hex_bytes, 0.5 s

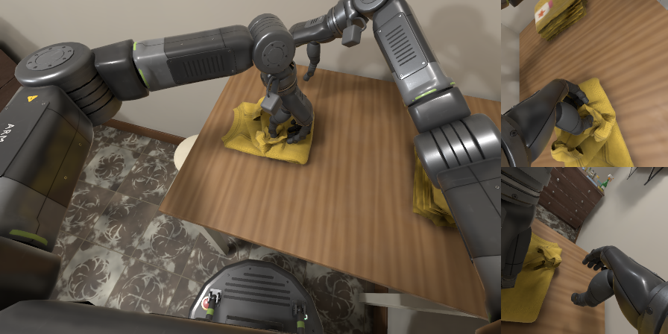R 100 376 495, -13 99 5, -92 -14 38, 67, tips 15 6 124, 21 88 126, 4 88 125, -13 89 122, -28 90 109. L 68 432 329, -29 96 3, -95 -29 9, 28, tips 16 -28 123, 21 -70 125, 4 -73 124, -13 -70 121, -28 -72 109. Base. Camera 478, -2 87 49, 100 2 0

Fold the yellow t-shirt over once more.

8008008008008008004D580080080080080080080080080080080080080080080085683481E85776B9D4E367FF7CF7FC8008377FC80183980280083C800808836800800800800
